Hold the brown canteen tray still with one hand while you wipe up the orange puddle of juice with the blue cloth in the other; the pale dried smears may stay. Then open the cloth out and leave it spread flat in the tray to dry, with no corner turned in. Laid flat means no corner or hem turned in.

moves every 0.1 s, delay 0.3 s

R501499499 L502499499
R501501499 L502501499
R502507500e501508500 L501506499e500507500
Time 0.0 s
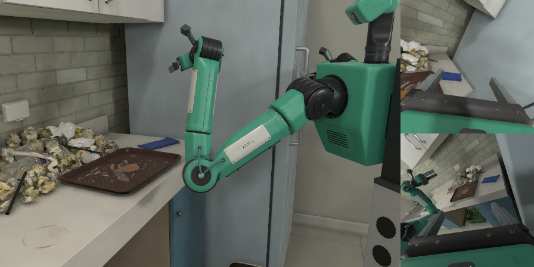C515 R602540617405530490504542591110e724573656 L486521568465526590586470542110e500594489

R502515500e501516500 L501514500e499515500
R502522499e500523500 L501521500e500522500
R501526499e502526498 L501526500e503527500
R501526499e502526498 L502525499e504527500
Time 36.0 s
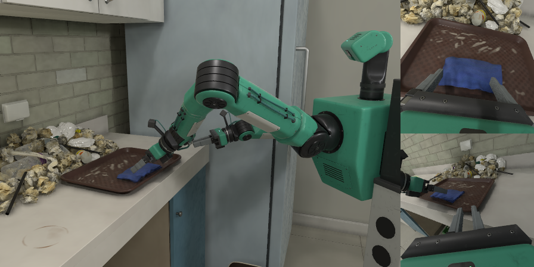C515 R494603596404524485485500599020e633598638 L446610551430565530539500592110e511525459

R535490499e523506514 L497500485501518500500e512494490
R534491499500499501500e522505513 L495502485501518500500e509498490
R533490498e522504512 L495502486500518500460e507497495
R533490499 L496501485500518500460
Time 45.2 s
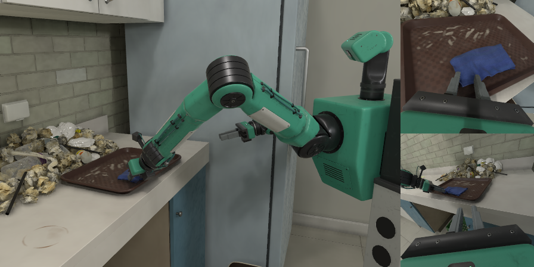C515 R521596595404523485484500599020e652603649 L442617540454564562580500559032e518523453

hold
hold
hold
hold
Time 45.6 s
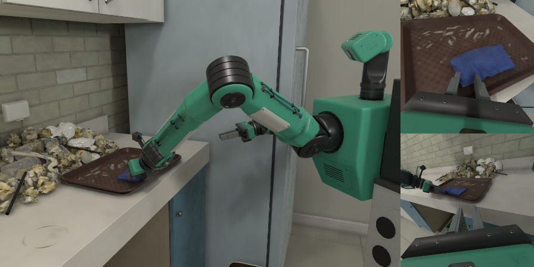C515 R521596595404523485484500599020e652603649 L442617540454564562580500559032e518523452

hold
hold
hold
hold
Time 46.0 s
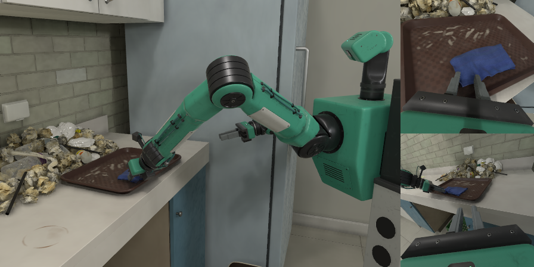C515 R521596595404523485484500599020e652603649 L442617540454564562580500559032e518523452

hold
hold
hold
hold
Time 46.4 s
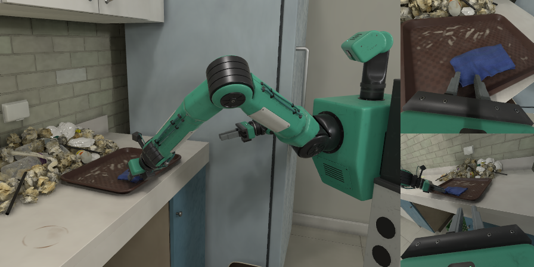C515 R521596595404523485484500599020e652603649 L442617540454564562580500559032e518523452

hold
hold
hold
hold
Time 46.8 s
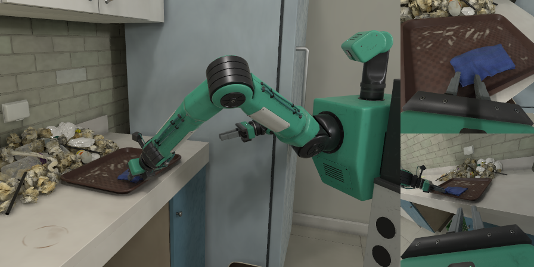C515 R521596595404523485484500599020e652603649 L442617540454564562580500559032e518523452

hold
hold
hold
hold
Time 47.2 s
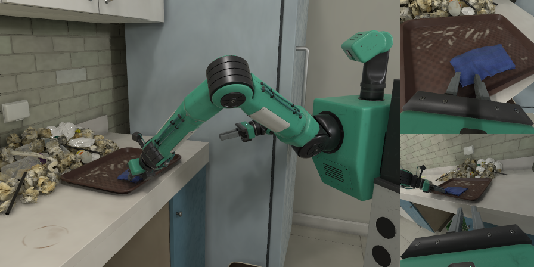C515 R521596595404523485484500599020e652603649 L442617540454564562580500559032e518523452

hold
hold
hold
hold
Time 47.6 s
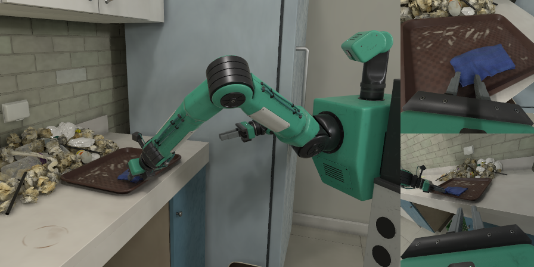C515 R521596595404523485484500599020e652603649 L442617540454564562580500559032e518523452

hold
hold
hold
hold
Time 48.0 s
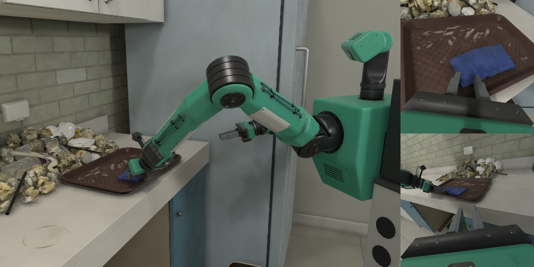C515 R521596595404523485484500599020e652603649 L442617540454564562580500559032e518523452

hold
hold
hold
hold
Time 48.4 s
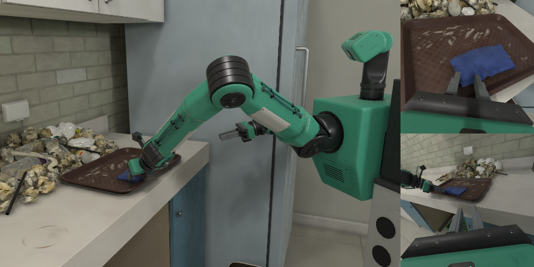C515 R521596595404523485484500599020e652603649 L442617540454564562580500559032e518523452

hold
hold
hold
hold
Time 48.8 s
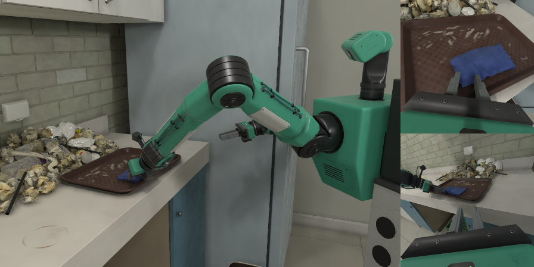C515 R521596595404523485484500599020e652603649 L442617540454564562580500559032e518523452

hold
hold
hold
hold
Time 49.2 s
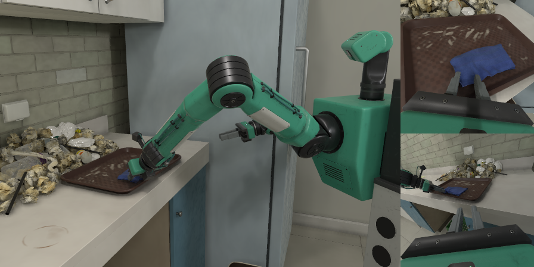C515 R521596595404523485484500599020e652603649 L442617540454564562580500559032e518523452

L501495500
L501491500
L502487500
L502486500
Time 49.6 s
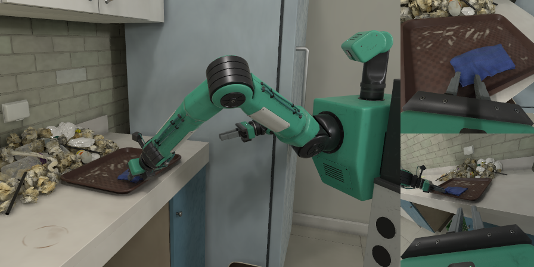C515 R521596595404523485484500599020e652603649 L442617540454564562580500559032e518523452

L501487499
L502488501500499500500
L504491509500492500500
L507495518500485500500
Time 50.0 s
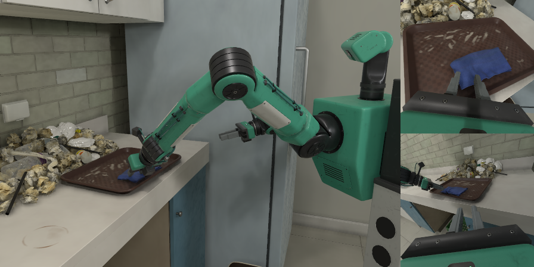C515 R521596595404523485484500599020e652603649 L442612540454564562580500559032e520518455

L509497523500481500500
L510497523500481500500
L510497523500481500500
L510497523500481500500
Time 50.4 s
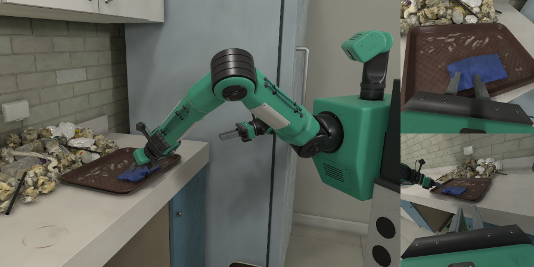C515 R521596595404523485484500599020e652603649 L444610545446564555571500570032e520519454

L509498523500480500500
L509499521500480500500
L509501520500481501500
L509501519500481501500
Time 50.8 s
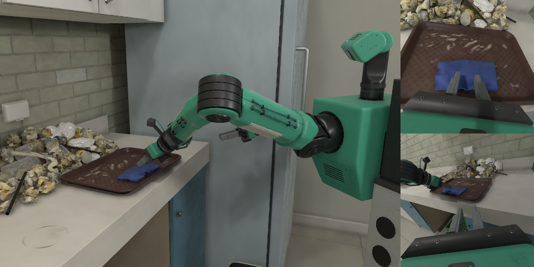C515 R521596595404523485484500599020e652603649 L447609554433564538549500587032e512532452

L509502519500481500500
L508502518500480500500
L509502518500480501500
L509502516500482501500
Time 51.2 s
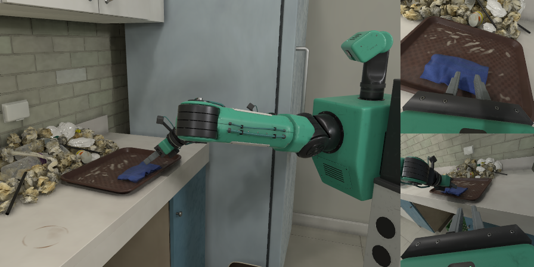C515 R521596595404523485484500599020e652603649 L451610563425564518524500597032e499549461

L507501510500488500500
hold
hold
hold
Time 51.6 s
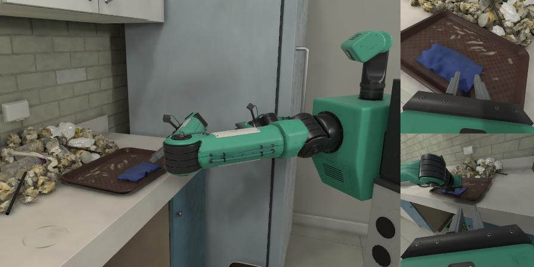C515 R521596595404523485484500599020e652603649 L454612571423564499498499600032e489575477

L501499500500500500497
L501501500500500500508
L501503498500500500497
L501504497
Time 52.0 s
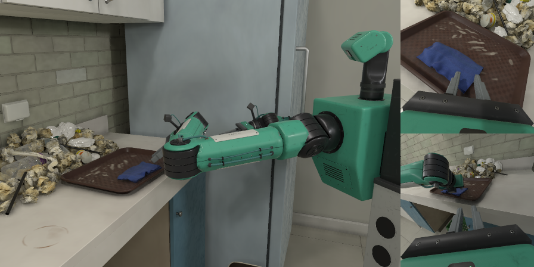C515 R521596595404523485484500599020e652603649 L454611571423564497495499600031e488579480

L501504497
L502505498500500501496
L502505498500500501497
L501504498
